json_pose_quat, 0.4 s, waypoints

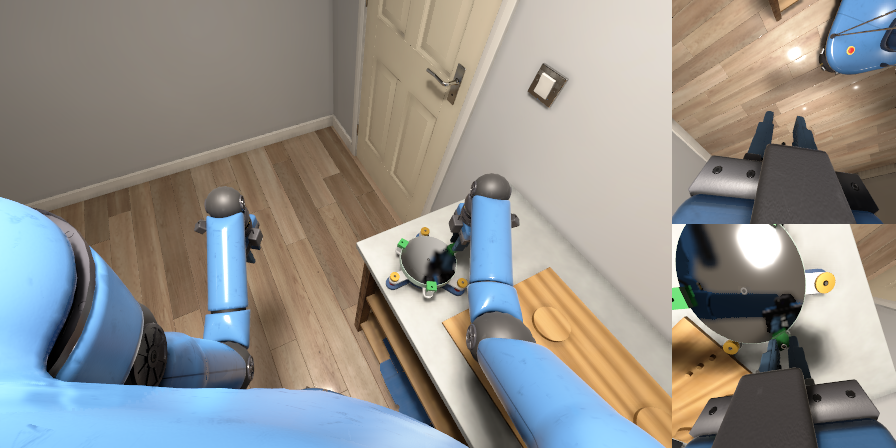R 619 -157 98, 0 0 -100, 95 31 0, 16. L 420 363 98, 4 -2 -100, -99 -10 -4, 30. Base. Camera 98 22 852, 53 17 -83, 31 -95 0
{"right": {"position": [0.619, -0.157, 0.098], "rotation": [0.000, -0.586, -0.810, 0.000], "gripper": 0.016}, "left": {"position": [0.420, 0.363, 0.098], "rotation": [0.008, -0.741, 0.671, -0.020], "gripper": 0.030}, "base": [0.000, 0.000, 0.000]}

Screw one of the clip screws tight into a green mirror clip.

{"right": {"position": [0.619, -0.157, 0.096], "rotation": [0.001, -0.179, -0.984, 0.000]}, "left": {"position": [0.420, 0.364, 0.098]}}
